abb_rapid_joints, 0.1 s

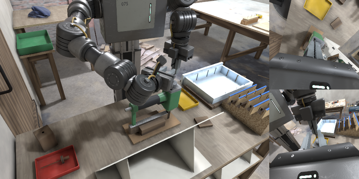R joints 89 17 -106 60 -10 84 -114, 557 -8 308, -61 78 -17, 79 61 0, 24. L joints 121 4 -117 96 -62 29 -61, 510 50 269, 0 0 -100, 89 45 0, 3. Torso joints 756. Base. Camera 1093 -322 687, -75 25 -61, 31 95 1
T_ROB_R: MoveAbsJ [89.5,17.1,-105.8,59.8,-10.5,83.8,-113.8], vmax, fine, tool0;
T_ROB_R: g_MoveTo 23.8;
T_ROB_L: MoveAbsJ [121.3,3.9,-116.9,96.2,-62.3,28.6,-61.4], vmax, fine, tool0;
T_ROB_L: g_MoveTo 3.5;
Set_torso [755.6];
Set_base [0.0,0.0,0.0];

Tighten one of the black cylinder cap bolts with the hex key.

T_ROB_L: MoveAbsJ [121.3,4.2,-117.2,96.1,-62.3,28.6,-61.9], vmax, fine, tool0;
T_ROB_L: g_MoveTo 0.0;
